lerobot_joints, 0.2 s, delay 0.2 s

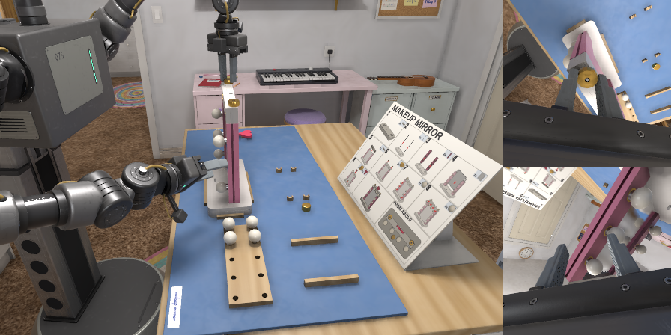R joints 61 63 -90 123 7 -9 22, 519 -172 982, 61 77 -20, -65 33 -69, 54. L joints 137 8 -130 95 -55 45 55, 512 117 1135, 0 -1 -100, 87 -49 0, 25. Torso joints 712. Base. Camera 671 -888 1386, -8 87 -48, 100 9 0
{"right_j1.pos": 60.6, "right_j2.pos": 63.0, "right_j3.pos": -90.3, "right_j4.pos": 122.8, "right_j5.pos": 6.9, "right_j6.pos": -9.1, "right_j7.pos": 22.1, "right_grip.pos": 49, "left_j1.pos": 137.5, "left_j2.pos": 8.1, "left_j3.pos": -129.7, "left_j4.pos": 94.7, "left_j5.pos": -54.6, "left_j6.pos": 45.0, "left_j7.pos": 54.9, "left_grip.pos": 23, "t1.pos": 712.4, "forward.pos": 0.0, "left.pos": 0.0, "turn_left.pos": 0.0}

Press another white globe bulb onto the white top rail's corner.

{"right_j1.pos": 75.1, "right_j2.pos": 60.4, "right_j3.pos": -92.6, "right_j4.pos": 111.6, "right_j5.pos": -25.2, "right_j6.pos": -0.9, "right_j7.pos": 50.9, "right_grip.pos": 49, "left_j1.pos": 137.4, "left_j2.pos": 8.1, "left_j3.pos": -129.7, "left_j4.pos": 94.6, "left_j5.pos": -54.6, "left_j6.pos": 45.0, "left_j7.pos": 54.9, "left_grip.pos": 0, "t1.pos": 712.4, "forward.pos": -0.1, "left.pos": 0.0, "turn_left.pos": 0.0}
